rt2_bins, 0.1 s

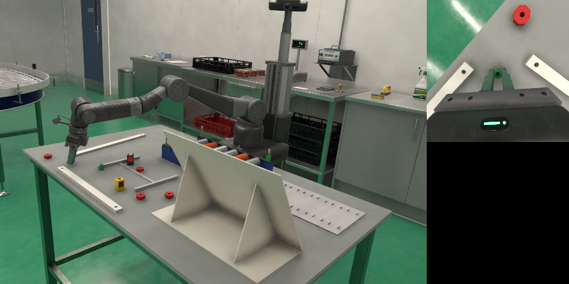R 843 -273 17, 19 -17 -97, -65 -76 0, 17. Base. Camera 1420 1067 569, -69 -66 -31, -71 71 6

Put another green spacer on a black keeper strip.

0 128 128 132 128 128 128 240 128 128 128
